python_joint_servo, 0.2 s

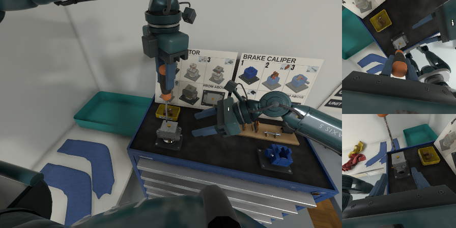R joints 67 40 -75 105 -73 47 -42, 433 15 125, -3 83 -56, 100 3 0, 66. L joints 122 33 -100 100 -64 92 24, 426 117 271, 2 0 -100, -66 -75 -1, 29. Torso joints 501. Base. Head 15 44. Camera 109 20 473, 69 18 -70, 25 -97 0
right.servo_j([1.173, 0.701, -1.312, 1.839, -1.271, 0.821, -0.737])
right.gripper.move(0.066)
left.servo_j([2.128, 0.579, -1.754, 1.752, -1.112, 1.610, 0.425])
left.gripper.move(0.029)
torso.move(0.501)
base.move(0.000, 0.000, 0.000)
head.move(0.254, 0.770)

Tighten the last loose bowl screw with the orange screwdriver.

right.servo_j([1.172, 0.701, -1.312, 1.839, -1.271, 0.821, -0.738])
left.servo_j([2.167, 0.501, -1.815, 1.700, -1.080, 1.560, 0.897])
left.gripper.move(0.000)
